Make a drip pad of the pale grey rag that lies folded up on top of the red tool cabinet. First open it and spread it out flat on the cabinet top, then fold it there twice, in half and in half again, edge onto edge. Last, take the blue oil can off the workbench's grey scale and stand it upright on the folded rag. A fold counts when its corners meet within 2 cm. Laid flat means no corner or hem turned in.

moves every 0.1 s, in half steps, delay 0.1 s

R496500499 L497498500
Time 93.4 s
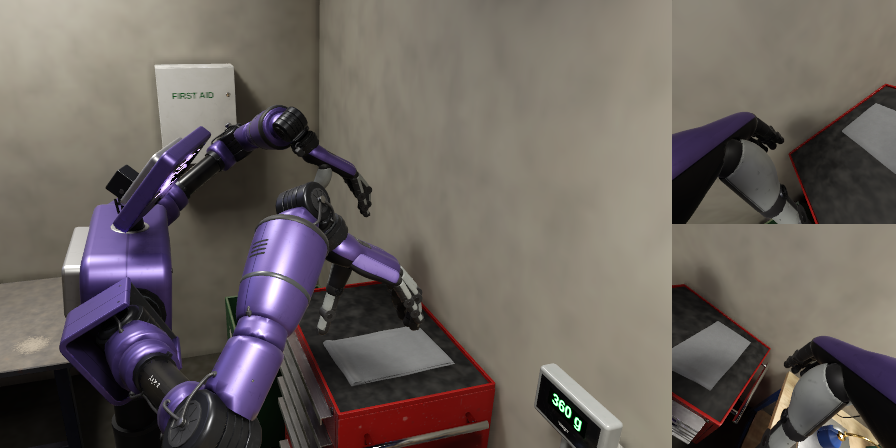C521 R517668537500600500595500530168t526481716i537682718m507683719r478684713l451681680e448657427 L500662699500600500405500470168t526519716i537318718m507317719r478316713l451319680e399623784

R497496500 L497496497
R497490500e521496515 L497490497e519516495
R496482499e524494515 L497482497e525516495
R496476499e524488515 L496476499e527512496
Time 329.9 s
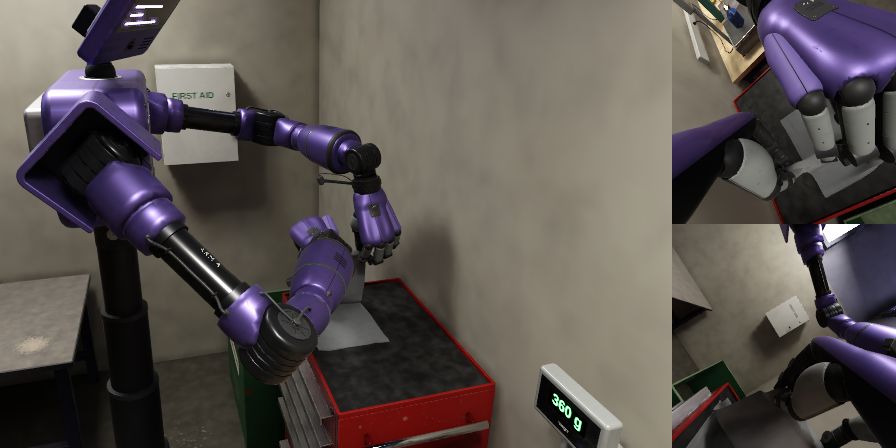C521 R481692666510578562453449572000t527575716i536598719m507597720r478591713l452595691e468649481 L522692678493585552462449577000t526431717i537409720m507412718r478412713l452409691e432601751

hold
hold
hold
hold
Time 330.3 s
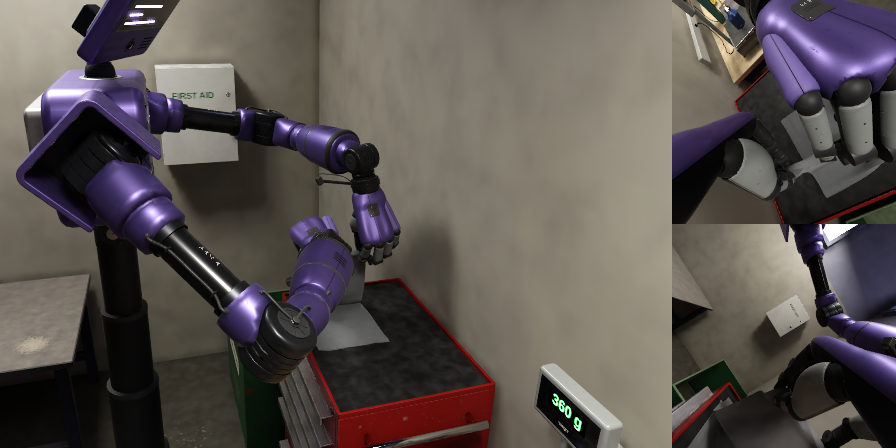C521 R481692666510579561453450573000t527575716i536598719m507597720r478591713l452595691e469648481 L522692678494586551462451578000t526431717i537409720m507412718r478412713l452409691e432602752

hold
hold
hold
hold
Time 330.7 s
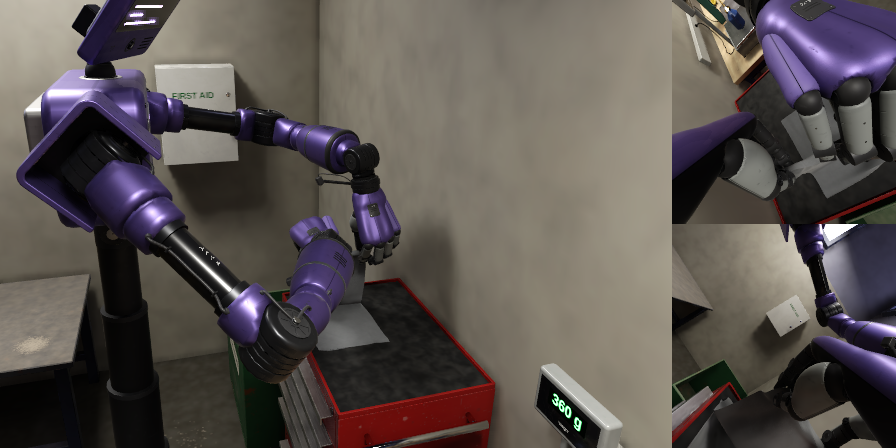C521 R481692667510579561453450573000t527575716i536598719m507597720r478591713l452595691e469648481 L522692678494586551462451578000t526431717i537409720m507412718r478412713l452409691e432602752

hold
hold
hold
hold
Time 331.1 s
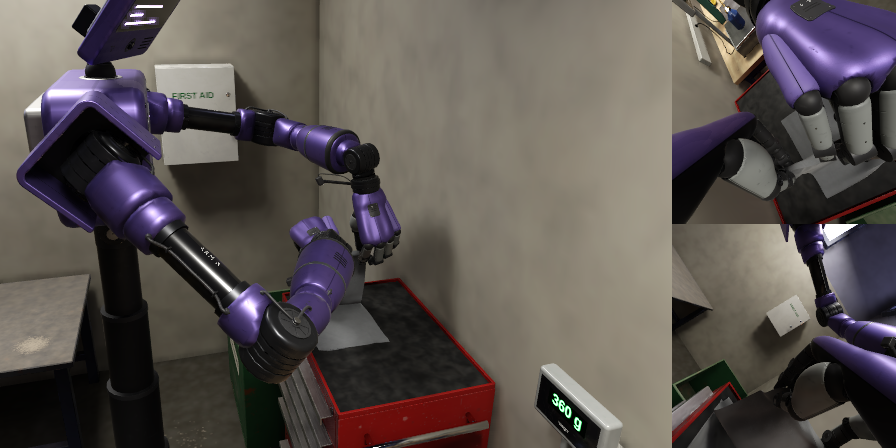C521 R481692666510579561453450573000t527575716i536598719m507597720r478591713l452595691e469648481 L522692678494586551462451578000t526431717i537409720m507412718r478412713l452409691e432602752

hold
hold
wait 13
R502522478e490514502 L505520478
R509546458e476522488 L513544456
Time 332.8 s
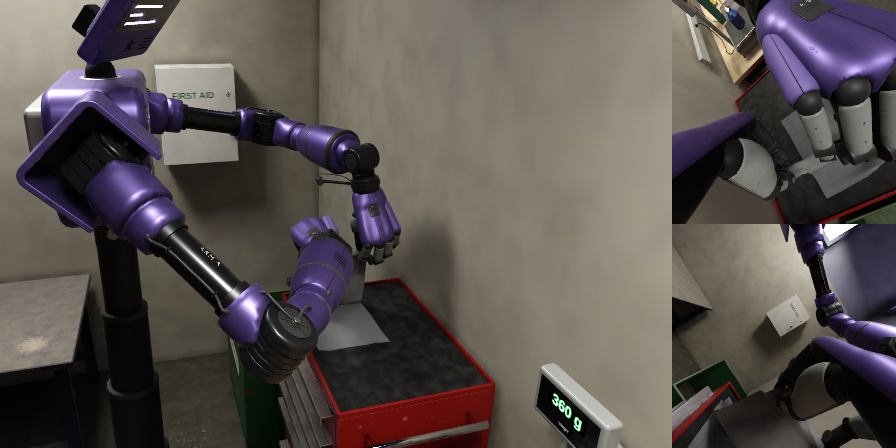C521 R481693666510578561453450572000t527575716i536598719m507597720r478591713l452595691e468648480 L522692678494586551462451578000t526431717i537409720m507412718r478412713l452409691e432602751

R514558446 L515558445
R515556445 L515554442
R513556448 L513552448
R509554455 L510552454e514532433
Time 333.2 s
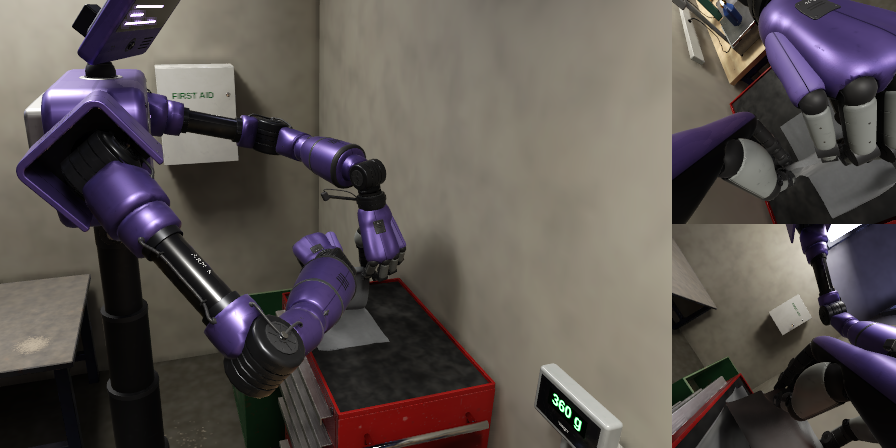C521 R485705655510578562453449572000t527575716i536598719m507597720r478591713l452595691e459654472 L526705666492585552463449578000t526431717i537409720m507412718r478412713l452409691e437609736

R509548461 L508546460e511528444
R508542465 L508538465
R507538470 L507532470
R505536473 L505534473
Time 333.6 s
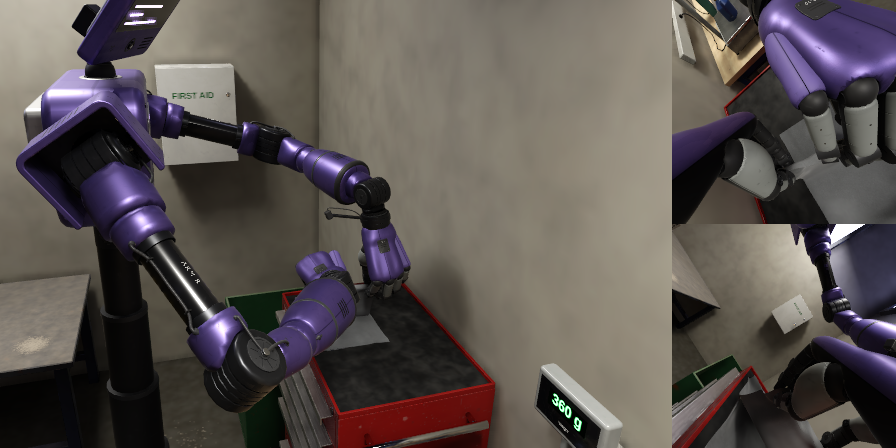C521 R488715646510578562453449572000t527575716i536598719m507597720r478591713l452595691e453657469 L529715658492585552463449577000t526431717i537409720m507412718r478412713l452409691e438613727

R503534474e495510512 L505534473
R506536471e498510512 L505534473
R506536471497500500500e495514512 L507532470
R506538471e494516513 L506534471
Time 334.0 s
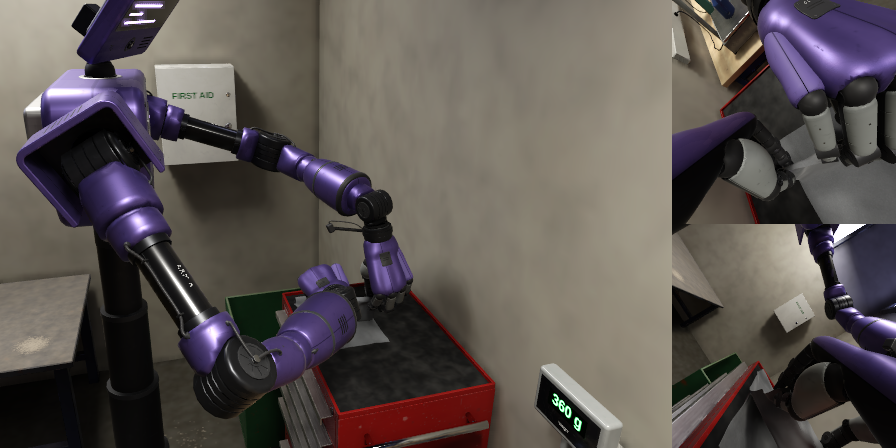C521 R489721641510578562453449572000t527575716i536598719m507597720r478591713l452595691e450658467 L530722653493585552462450578000t526431717i537409720m507412718r478412713l452409691e439616721

R505534473e496514515 L506532471
R506536471e496514515 L505532473
R506536471e496516515 L503534471
R505532473e497514516 L505530473
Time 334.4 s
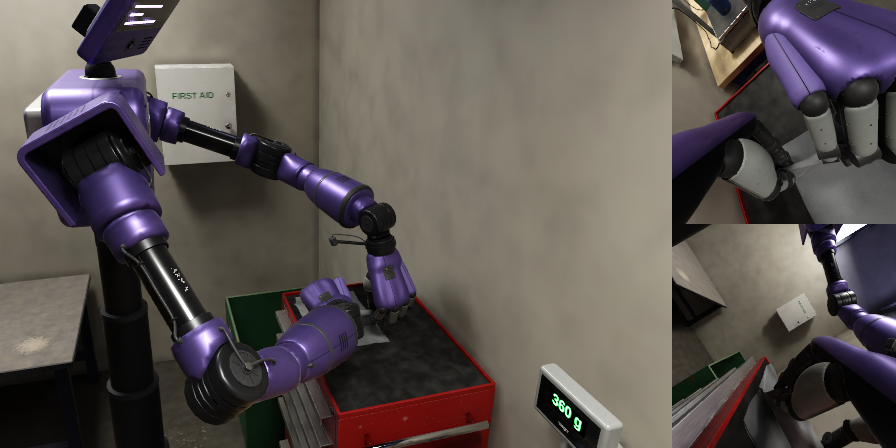C521 R491731634510578562453449572000t527575716i536598719m507597720r478591713l452595691e445661465 L532731646492585552462449578000t526431717i537409720m507412718r478412713l452409691e439621709

R501520483e505510519 L503516484
R498506496e510506522
Re515504523 L496496502
R496498502
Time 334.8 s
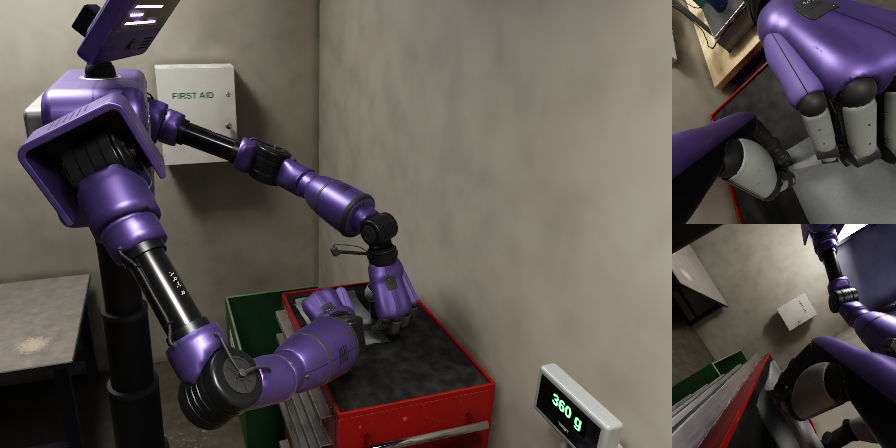C521 R492735631510578562453449572000t527575716i536598719m507597720r478591713l452595691e444662465 L533735642493585552462450578000t526431717i537409720m507412718r478412713l452409691e439622706

hold
hold
hold
hold
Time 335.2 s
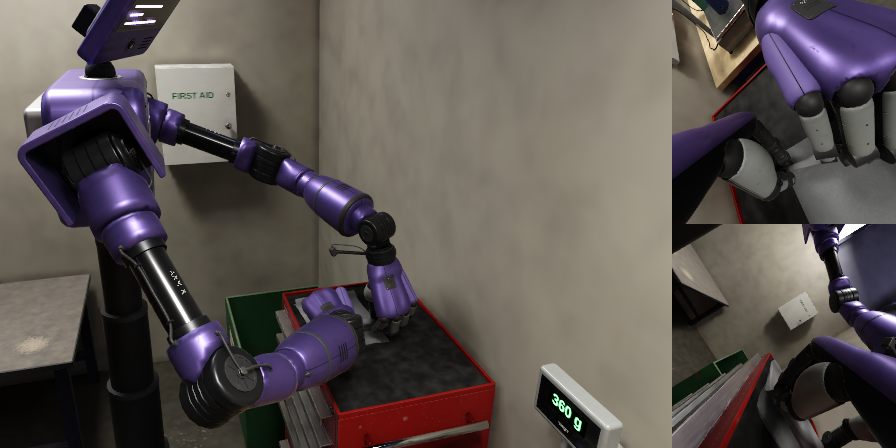C521 R492735631510579561453450573000t527575716i536598719m507597720r478591713l452595691e444662465 L533735643494586551462451578000t526431717i537409720m507412718r478412713l452409691e439622707

hold
hold
hold
hold
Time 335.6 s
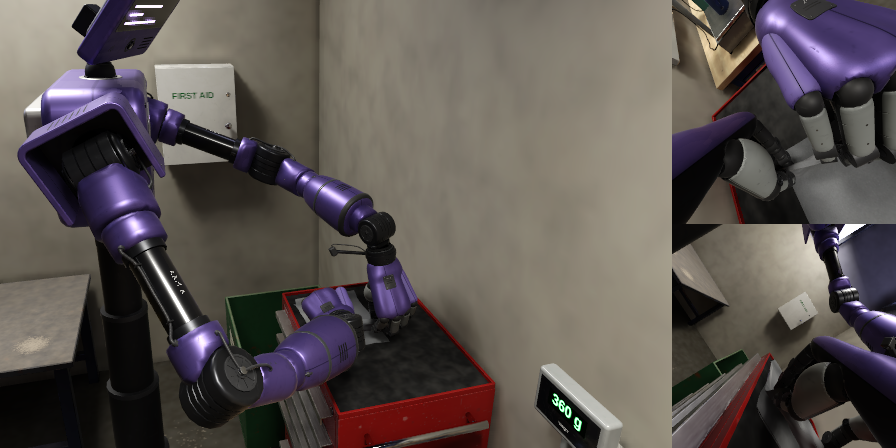C521 R492735631510579561453450573000t527575716i536598719m507597720r478591713l452595691e444662465 L533735643494586551462451578000t526431717i537409720m507412718r478412713l452409691e439622707

hold
hold
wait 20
R497496497t503526490i499484494m501491496r500501500l499500500 L497494497t504472489i498518493m500506497l500499500
R498494493t501512495i500492497m501497498r500506500l499505500 L498492496t503485494i499507496m500498499r500493500l499493500
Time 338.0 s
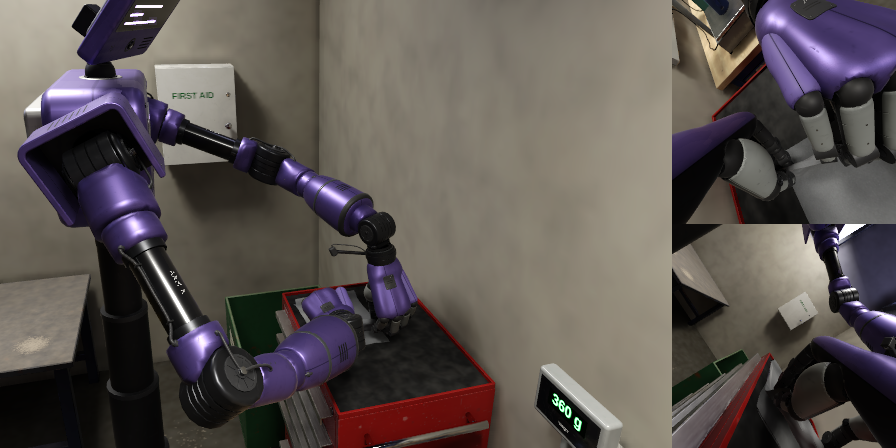C521 R492735631510579561453450573000t527575716i536598719m507597720r478591713l452595691e444662465 L533735643494586551462451578000t526431717i537409720m507412718r478412713l452409691e439622707

Rt500493500i500502499m500505499r500512500l500510500 L498492496t501502499i500487501m500487500r500489499l500488500
Rt499483501i500508500m500508499r500512500l501511500 Lt501511501i500484501m500484501r501489499l500483500
Rt499482502i500509501m500509500r500510500l500510500 Lt500514502i500485500m500484501r500487500l500489500
Ri500507501m500505501 Li500494499m500493501l500493500
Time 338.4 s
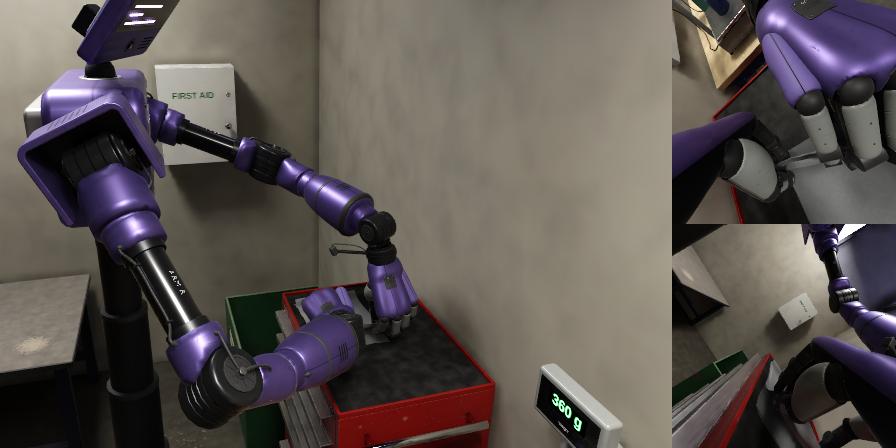C521 R492734630510579561453450573013t526564717i537603719m507603719r478603713l452606691e444661464 L534734642494586551462451578013t527436716i537396721m507398719r479400712l452394691e439622707

Rt500497500i500501500 L496498499t500503501i500500499
hold
Rt500501500 Lm500501500
R501496493497500500500 L500494494496500499500
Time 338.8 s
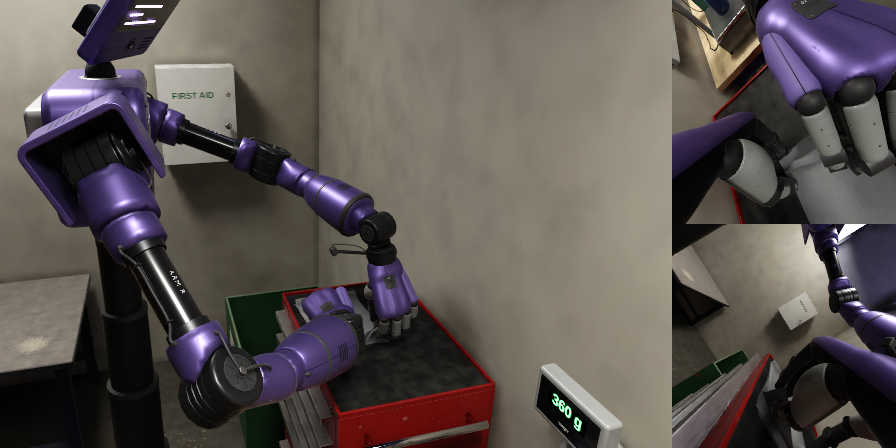C521 R492734630510579561453450573023t526557717i537606719m507607720r478607713l452610691e444661464 L534734642494586551462451578023t526443718i537394720m507393719r478393713l452390691e439622706

R506492484490502502500 L503490484491500498500
R509490476485502506500 L504490477488500495500
R509488474484500507500 L505490473487500494500
R509490474485500506500e544468513 L503490474488500495500
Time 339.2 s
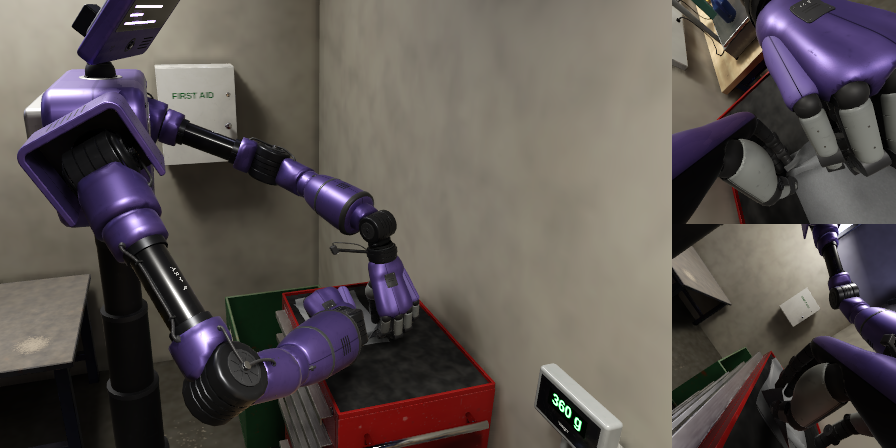C521 R494733626508584554455455577023t526557718i537606719m507607720r478607713l452610691e449655462 L535733638496589545461457581022t526443718i537394720m507394719r478393713l452390691e438623709

R511488475485500506500e541470516 L505490475488500495500
R507478480482500503500t500492500i500508500m500508500r500509500l500509500 L502480478484500494500t500508500i500492500m500492500r500492500l500492500
R504460485479500500500t500491500i500509500 L502462486480500493500t500509500i500491500m500491500r500491500l500491500
R498442493475500495500m500507500 L500442497475500492500e490504546
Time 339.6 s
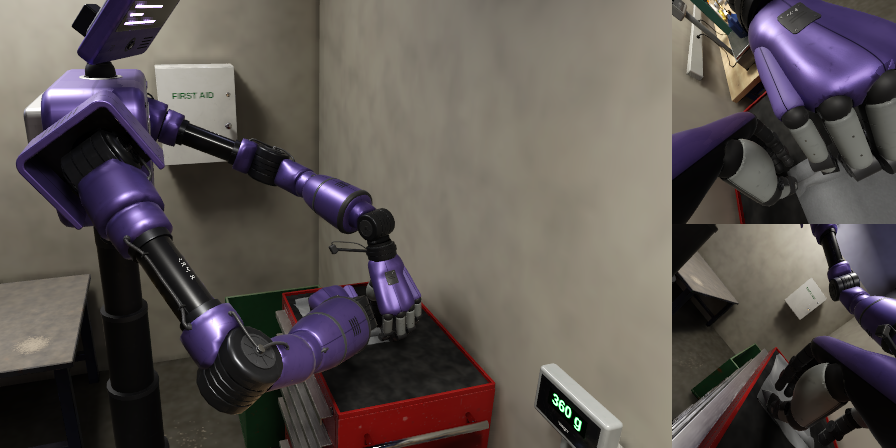C521 R496730621505590542457464583031t526554718i537610719m507611720r478612713l452615691e457645460 L537730632500594535460467586030t526446718i537390720m507390719r478388713l452385691e437625715

R496426502472498492500 L497430503471500491500e484504562
R495420503471498491500 L496422507468500491500
R496418505471498491500 L496424507470498493500
R497438503478498492500 L499442507478498498500
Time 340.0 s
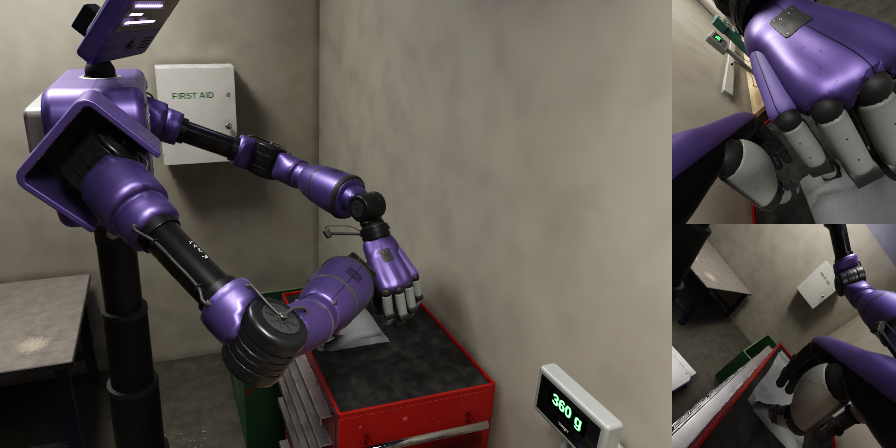C521 R496716619511597522456485589040t526549718i537615719m507615720r478616713l452619691e469630464 L537715631508599514458491590040t526451718i537385720m507385719r478384713l452381691e431626736

R496470502 L499474502490500502500
hold
hold
hold
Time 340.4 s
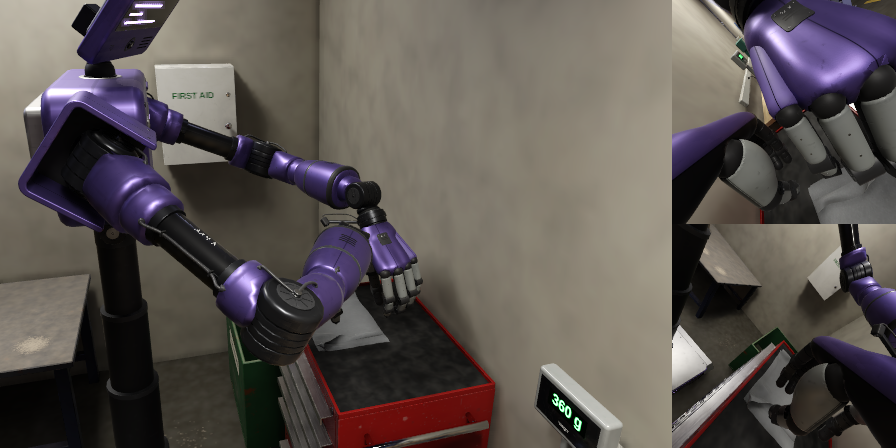C521 R496710619514598514455493589040t526549718i537615719m507615720r478616713l452619691e472628465 L537710631509599506458498591040t526451718i537385720m507385719r478384713l452381691e430627738

R496498502
hold
R496498502 L495496503
hold
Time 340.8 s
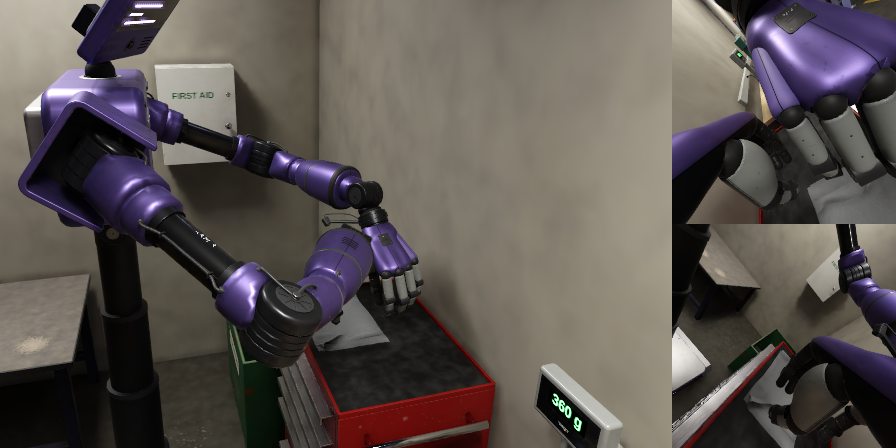C521 R496710619513598515455492589040t526549718i537615719m507615720r478616713l452619691e472628465 L537710631508599507458497591040t526451718i537385720m507385719r478384713l452381691e430626738

R494498500
hold
hold
R498496493500502500500t500501500 L496498502
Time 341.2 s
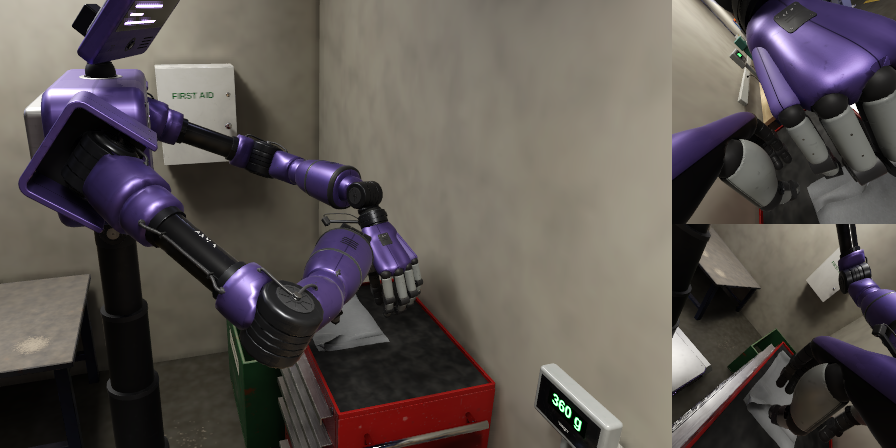C521 R496710620513598515455492589040t526549718i537615719m507615720r478616713l452619691e472628465 L537710631508599507458497591040t526451718i537385720m507385719r478384713l452381691e430626738

R504484461499510502500 L493500512t500508500i500492500m500491500r500492500l500492500
R508470428499518504500e482470451 L489504522t500515500i500485500m500485500r500485500l500485500
R511460410502520504500i500499500 L487504525
R510460407502520504500t500496500i500504500m500504500r500504500l500504500 L485504524
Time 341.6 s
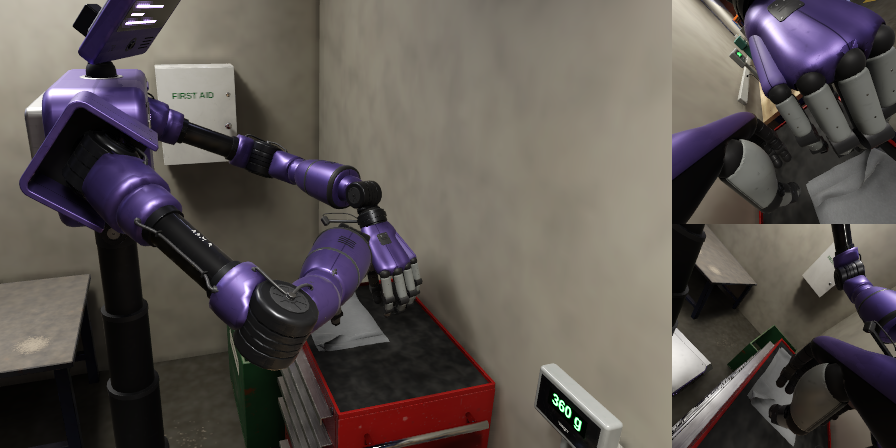C521 R497706609513598514464492593039t526549718i537615719m507615720r478616713l452619691e466621453 L536711635509599507458497591062t526462718i537374720m507374719r478373713l452369691e428627742

R511464410498522506500t500487500i500512500m500512500r500512500l500512500 L481508523
R514468418496524507500t500479500i500520500m500519500r500516500l500520500 L472512521499500502500
R514472436496526507500t500475500i500524500m500524500r500523500l500524500 L454518511496500502500e484518516
R515478455498530509500t500474500i500526500m500526500r500526500l500525499 L439518495490500502500
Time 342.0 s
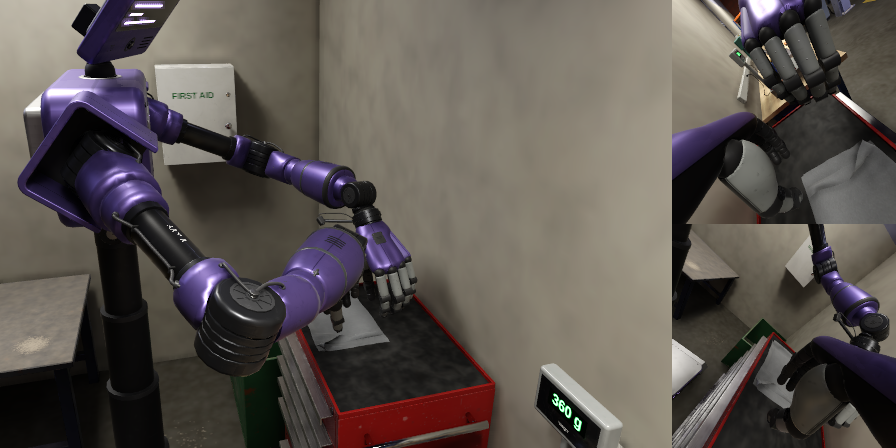C521 R500698591512598513481490598071t526533718i537631720m507631720r478630713l452636692e454612437 L531713639509599506458498591070t526466718i537370720m507370719r478369713l452366691e423630749

R516480466498532506500t501480500i500520500m500521500r500521500l501515500 L431520489490500502500
R518480473498532506500r500513500 L432520487493500502500
R515482476498532506500l501501500 L433522486492502504500
R516482474499532504500l499503499 L435524484492502504500
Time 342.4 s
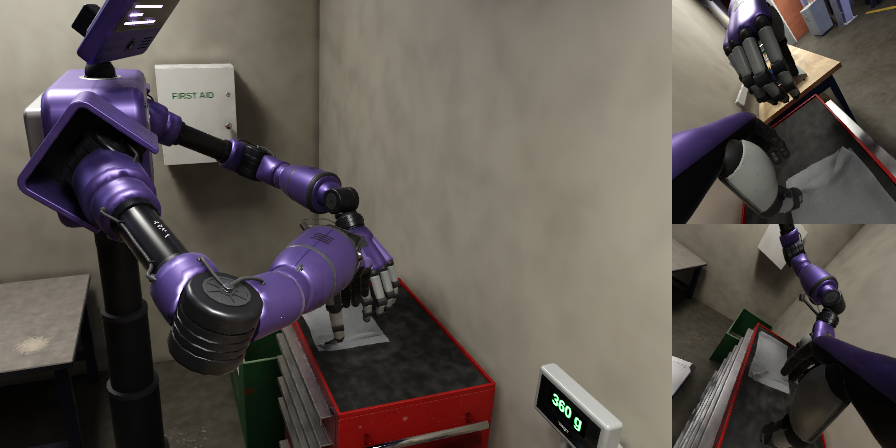C521 R503694584510599511503489599118t526510718i537654720m507654720r478654713l452656691e450608432 L519717637510600500458504590070t526466718i537370720m507370719r478369713l452366691e417635755

R515482473500532506500l499504499e501492498 L446526486
R515480473500532506500 L457528482499502504500
R513480475500530503500 L470530483499502504500e504512480
R515484473499530504500 L476534482
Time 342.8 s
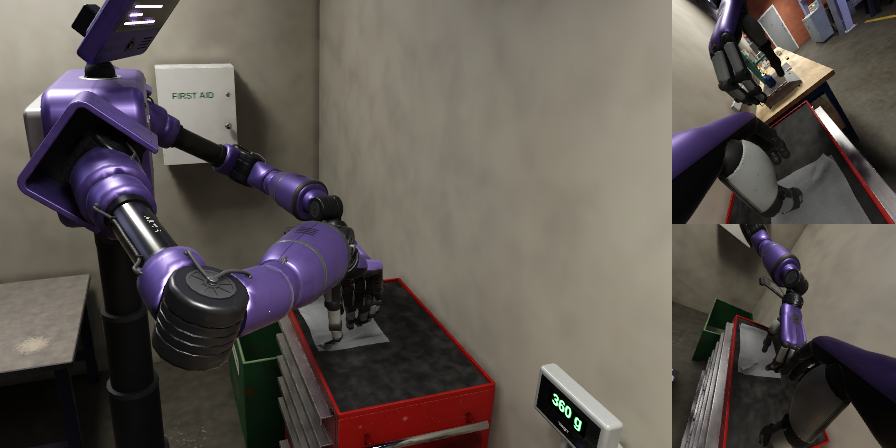C521 R507690579507599509530490595120t527509718i537655720m507655720r478656713l452659690e446603428 L508722634509599496458508590070t526466718i537370720m507370719r478369713l452366691e410642759

R515482473500530506500 L479532485
R512484476499528504500 L474532484
R506490484499516502500 L474530484
L477528484
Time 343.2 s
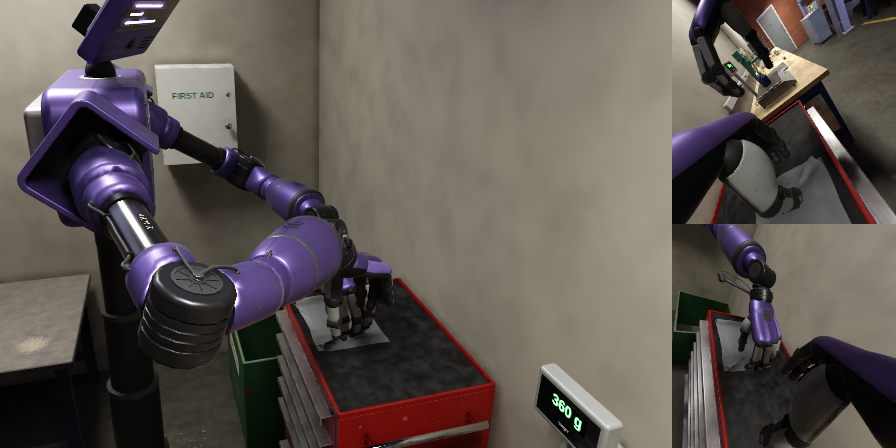C521 R510686573504600508552491585120t527509718i537655720m507655720r478656713l452658691e442600424 L503730630507600495458507591070t526466718i537370720m507370719r478369713l452366691e409645757

L486516491
L493504496
R497498500
hold
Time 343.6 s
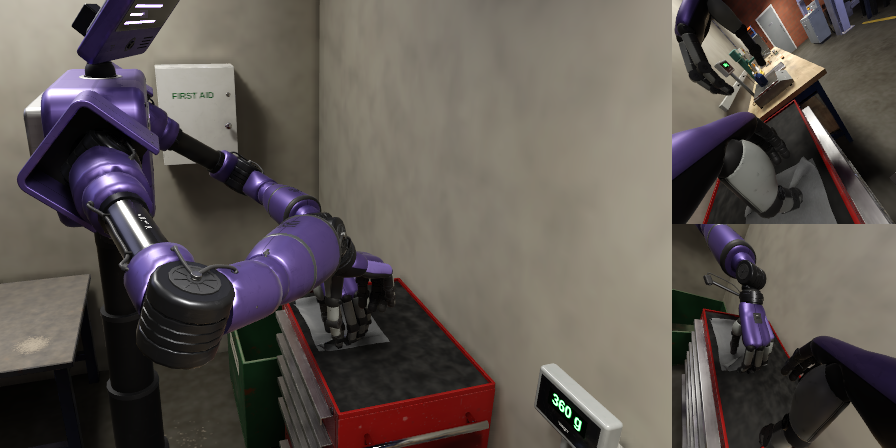C521 R511686572505600507553491584120t527509718i537655720m507655720r478656713l452658691e442600424 L500734628508600495458507591070t526466718i537370720m507370719r478369713l452366691e407648756

hold
hold
R498500499 L497500497
R498500496 L498500496
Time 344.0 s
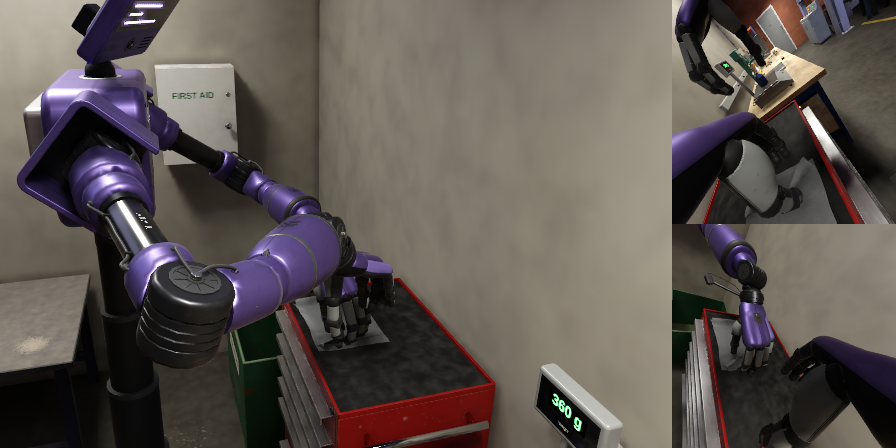C521 R511686572505600507553491584120t527509718i537655720m507655720r478656713l452658691e442600424 L500734628508600495458508591070t526466718i537370720m507370719r478369713l452366691e407648756

R498500496 L497500495
hold
hold
hold
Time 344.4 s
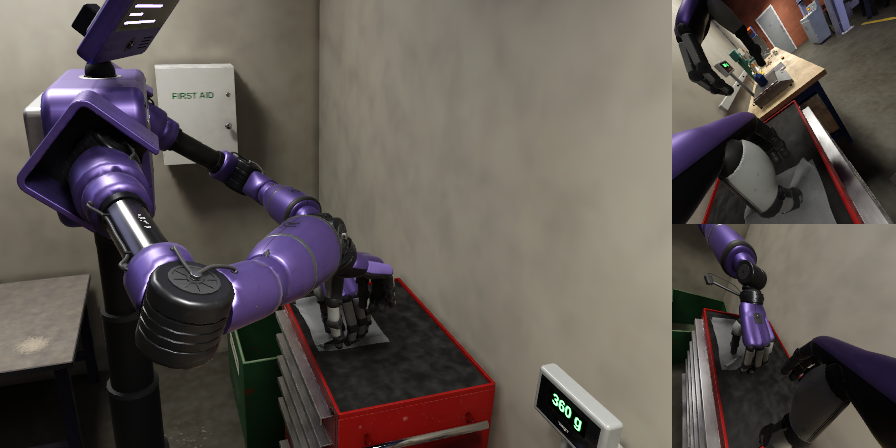C521 R511686572505600507553491584120t527509718i537655720m507655720r478656713l452658691e442600424 L500734628507600495458507591070t526466718i537370720m507370719r478369713l452366691e408648755

L495504493
L496510483
L498510477
L502504478
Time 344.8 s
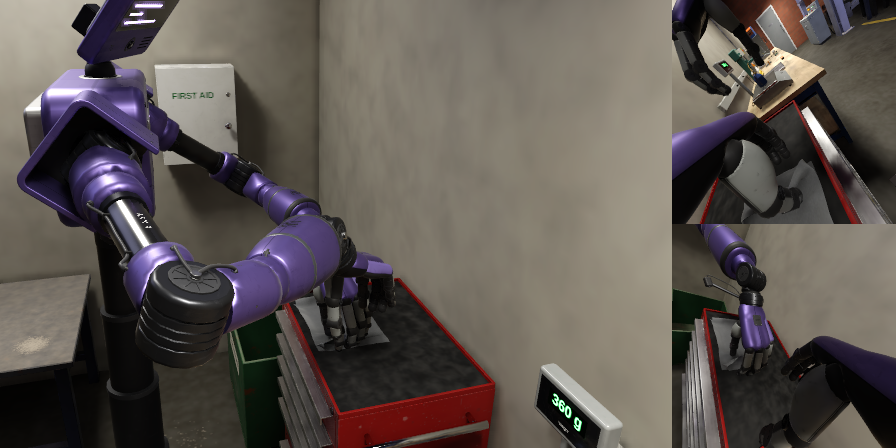C521 R511686572505600507553491584120t527509718i537655720m507655720r478656713l452658691e442600424 L500736625507600495459507591070t526466718i537370720m507370719r478369713l452366691e408649753

L507500480
L508498481
L511496483
L515496489
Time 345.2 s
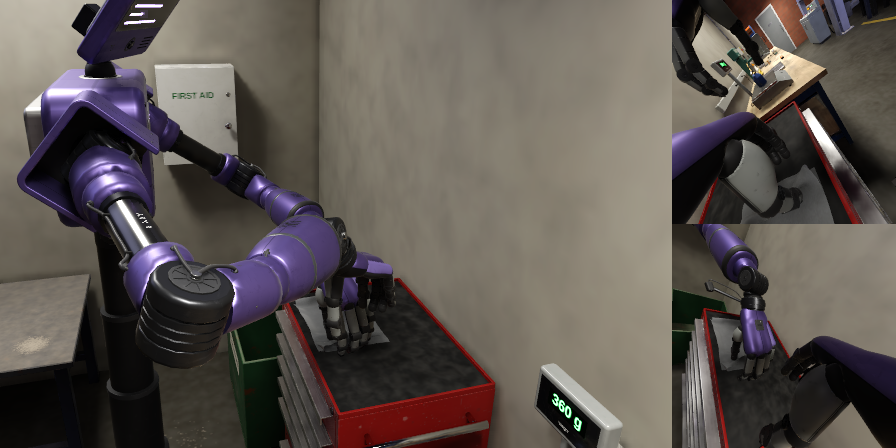C521 R511686572505600507553491584120t527509718i537655720m507655720r478656713l452658691e442600424 L503737621507600496459507591070t526466718i537370720m507370719r478369713l452366691e411649748

L516498493
L517498499
L519498503
L519498503
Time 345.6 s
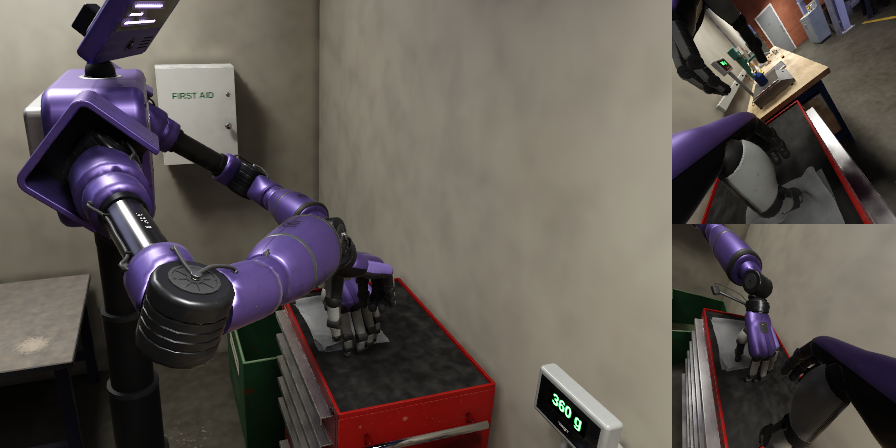C521 R511686572505600507553491584120t527509718i537655720m507655720r478656713l452658691e442600424 L508737620507600495459507591070t526466718i537370720m507370719r478369713l452366691e413648746

L519498505
L518496507
L518496507
L518498507e518492481
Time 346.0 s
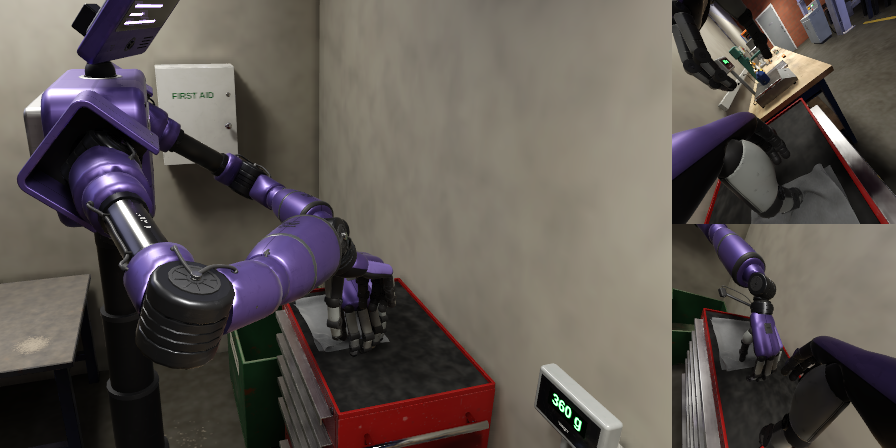C521 R511686572505600507553491584120t527509718i537655720m507655720r478656713l452658691e442600424 L512737622507600495459507591070t526466718i537370720m507370719r478369713l452366691e415647744

L518498507
L518496507
L507498504
hold
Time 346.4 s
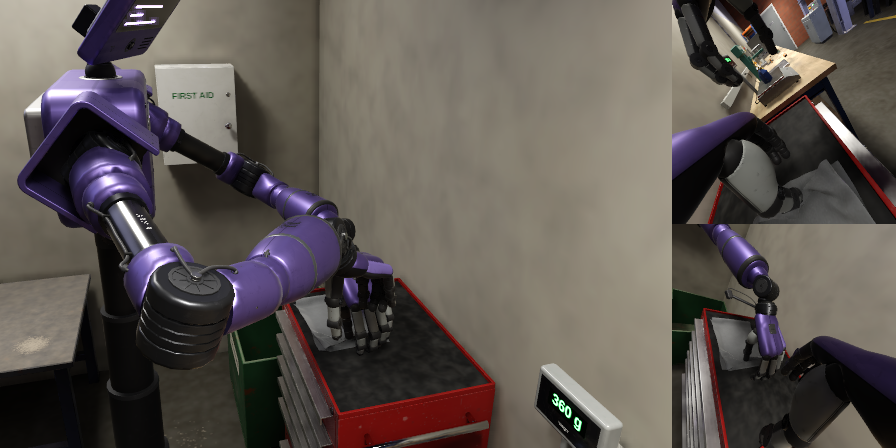C521 R511686572505600507553491584120t527509718i537655720m507655720r478656713l452658691e442600424 L516736623507600495459507591070t526466718i537370720m507370719r478369713l452366691e416646743

hold
hold
L497498500
hold
